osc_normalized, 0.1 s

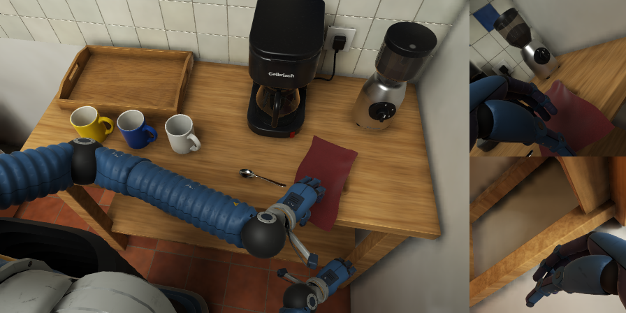R 319 -635 615, 21 -37 -91, 70 -59 40, 15, tips 15 27 144, 23 56 142, 6 56 142, -11 57 138. L 385 -498 906, 28 -27 -92, -86 37 -37, 54, tips 15 -7 144, 23 -76 142, 6 -76 142, -10 -77 137. Camera 29 -385 1667, 53 11 -84, 17 -99 -2

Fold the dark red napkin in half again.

[-0.001, 0.000, 0.000, 0.000, 0.000, 0.000, 0.75, 0.000, 0.000, 0.000, 0.000, 0.000, 0.000, 0.000, 0.000, 0.000, 0.000, 0.000, 0.000, -0.009, -0.001, -0.047, -0.018, -0.100, -0.017, 0.08, 0.000, 0.000, 0.000, 0.000, 0.000, 0.000, 0.000, 0.000, 0.000, 0.000, 0.000, 0.000]
